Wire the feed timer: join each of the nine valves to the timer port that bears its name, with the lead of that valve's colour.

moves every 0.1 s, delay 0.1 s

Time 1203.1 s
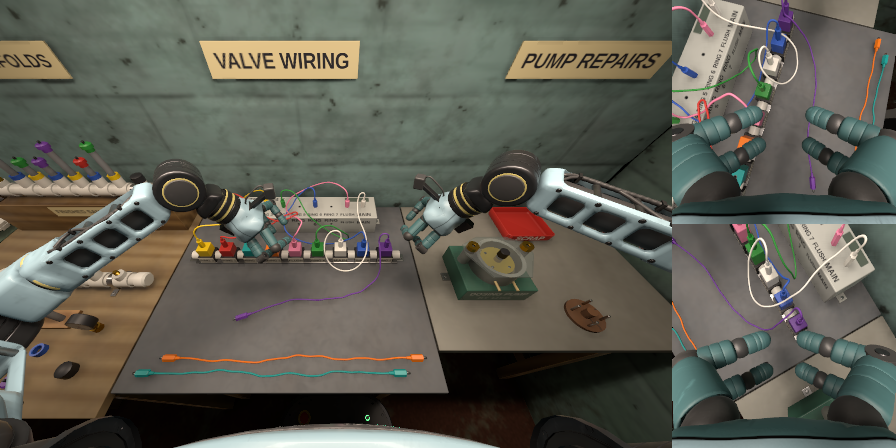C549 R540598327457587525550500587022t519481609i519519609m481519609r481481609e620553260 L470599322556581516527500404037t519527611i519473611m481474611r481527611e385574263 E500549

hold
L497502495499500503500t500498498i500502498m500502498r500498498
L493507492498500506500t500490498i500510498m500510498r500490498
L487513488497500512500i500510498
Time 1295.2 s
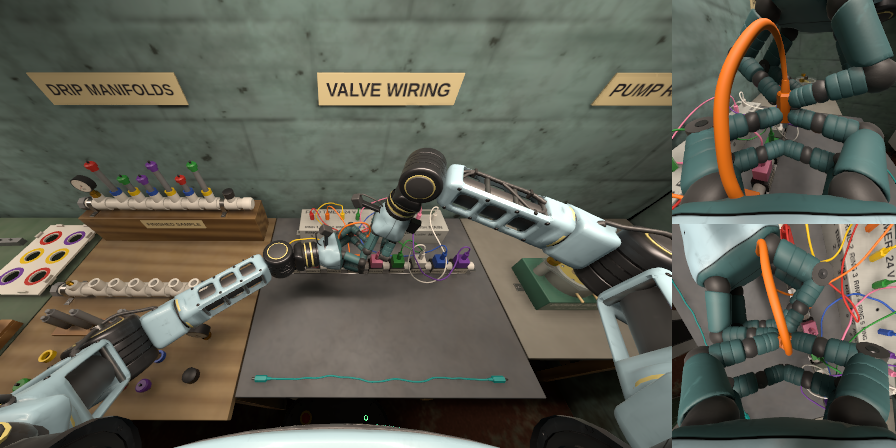C549 R522607324478597509532499595006t519490607i519512607m481504606r481496606e600565282 L521610325598502520520499402003t519511608i519491608m481496608r481505607e409601264 E500549

Lt500503500i500497500m500497500r500503500
Lt500505500i500494500m500495499r500505499
R500499498 Lt500516503i500483501m500482501r500518501
Lt500527513i500469511m500470512r500530512
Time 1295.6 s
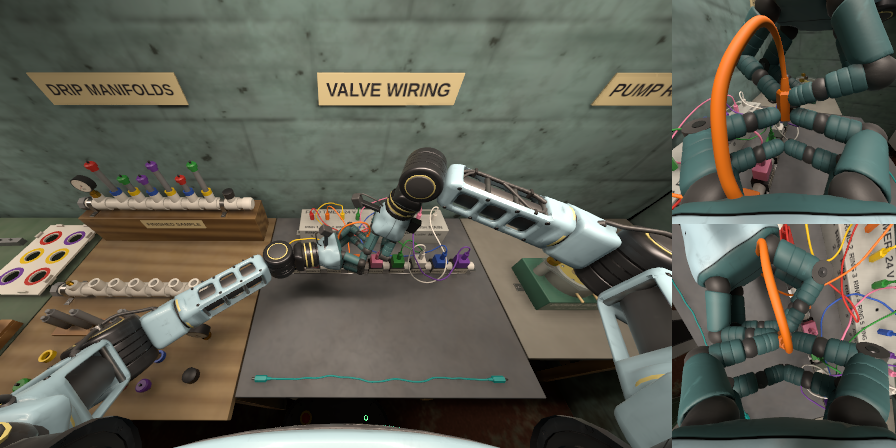C549 R521607324478597509531499595006t519490607i519512607m481504606r481496606e600565282 L521610325598502520520499402011t519515608i519487609m481491608r481509608e409602264 E500549

Lt500522514i500474514m500471515r500528515
Lt500514510i500483512
Lt500505504r500510506
hold
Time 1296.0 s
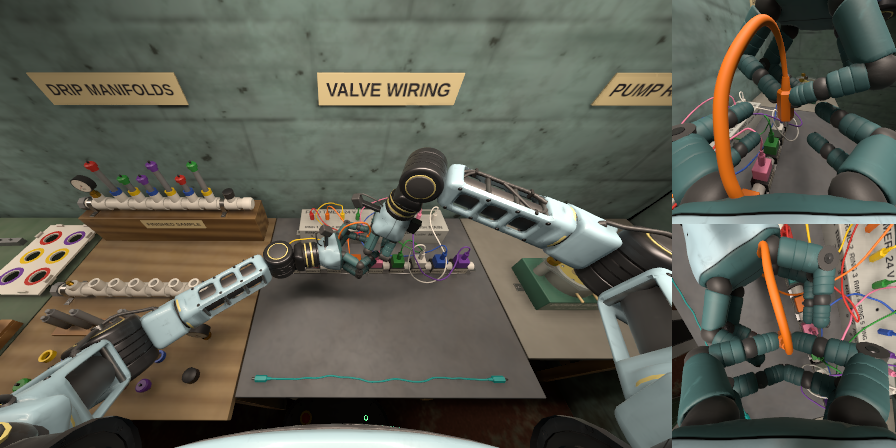C549 R522607323478597509531499595006t519490607i519512607m481504606r481496606e600565282 L521610325598502520520499402063t519539622i519460622m481462622r481537622e409602264 E500549

Li500500501
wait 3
L498499498
L496499498
L493499497
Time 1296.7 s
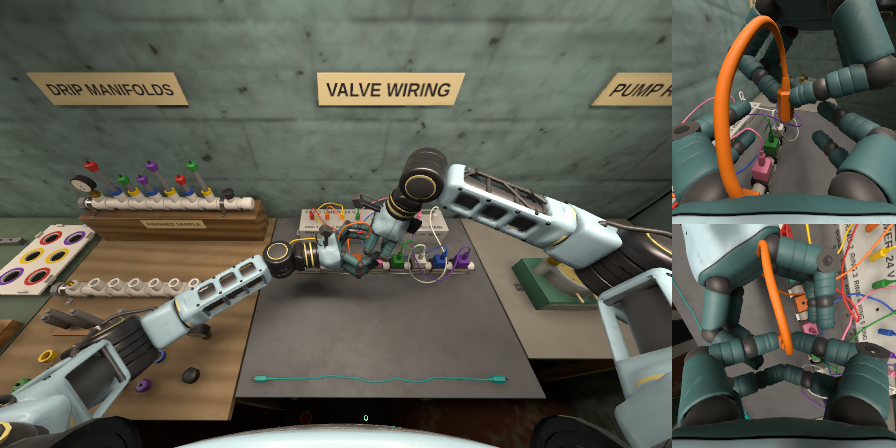C549 R522607323478597509531499595006t519490607i519512607m481504606r481496606e600565282 L520610325598502520520499402064t519540623i519460623m481460623r481540623e409602264 E500549

L490499498
L487499500
L486498503
L485498506
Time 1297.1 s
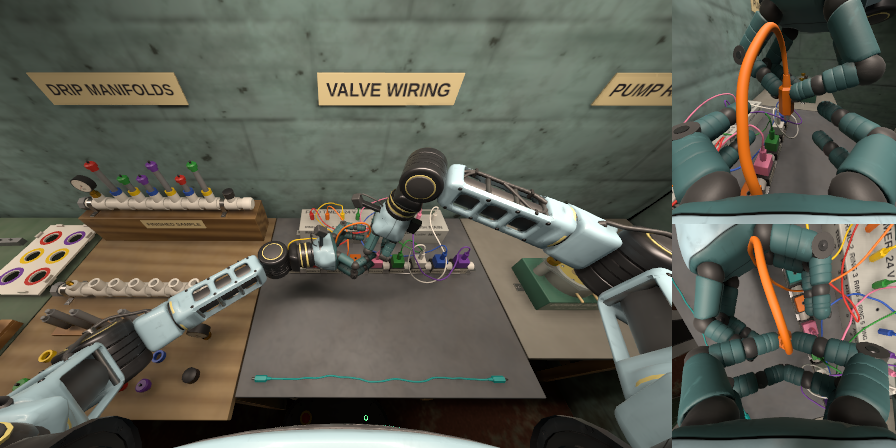C549 R522607323478597509531499595006t519490607i519512607m481504606r481496606e600565282 L517610325598502520520499402064t519540623i519460623m481460623r481540623e407601262 E500549

L485497508e494494502
L484497509
L483496509
L479495506
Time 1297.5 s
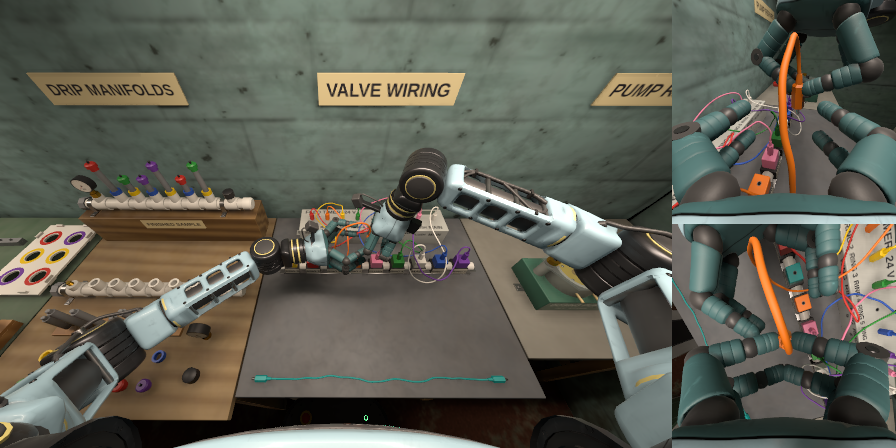C549 R522607323478597509531499595006t519490607i519512607m481504606r481496606e600565282 L512610328598502520520499402064t519540623i519460623m481460623r481540623e405600263 E500549

L474493502
L470491499
L468490497
L471492496
